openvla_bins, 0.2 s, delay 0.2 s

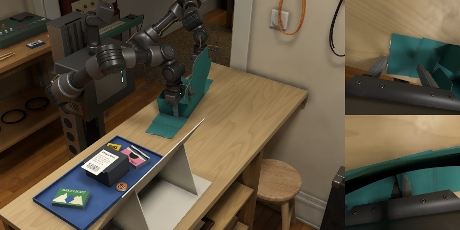R 18 -6 1813, 7 84 54, -40 52 -75, 2. L 131 -198 2060, -4 89 46, -40 40 -82, 80. Base. Camera 1879, -1 -83 -56

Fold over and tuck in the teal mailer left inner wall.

128 128 128 128 128 128 1 128 131 129 129 129 127 186 128 128 128
